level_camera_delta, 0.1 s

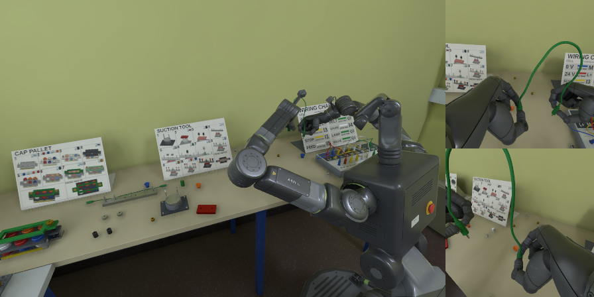R 368 459 989, -54 77 -33, -53 -1 85, 2, tips 18 34 106, 18 56 109, 6 45 63, -10 43 56, -22 42 50. L 281 400 935, 54 76 35, 53 1 -85, 2, tips 17 -34 107, 18 -56 109, 7 -45 63, -10 -43 56, -22 -42 51. Base. Camera 1496, -3 46 89, 100 6 0

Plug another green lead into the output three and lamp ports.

R501506499500500500498t500504498i501494497m500500500r500500500l500500500 L503499499500500500498t500496498i501506497m500500500r500500500l500500501 B500500500
